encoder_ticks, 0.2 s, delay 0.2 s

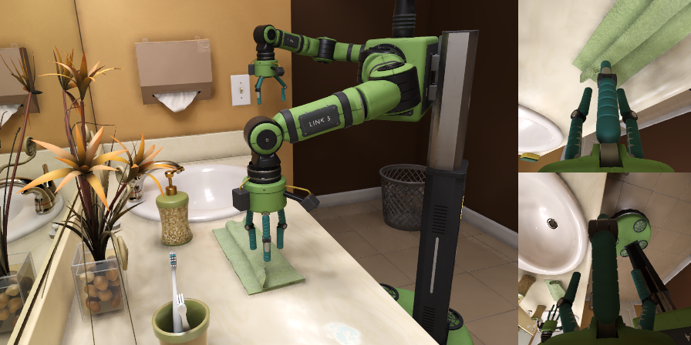R joints 96 3 -78 71 -89 103 -111, 496 42 1054, 0 0 -100, 0 -100 0, 102. L joints 94 116 -107 75 92 -76 -11, 153 695 875, 0 0 -100, 50 -87 0, 49. Torso joints 726. Camera -198 1319 1272, 48 -82 -32, -87 -49 -4
3136,2079,1155,2851,1041,3220,780,102,3123,3363,826,2901,3090,1179,1926,49,726

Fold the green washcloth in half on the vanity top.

3136,2079,1155,2851,1041,3220,780,102,3115,3401,866,3047,3054,1146,2256,53,726
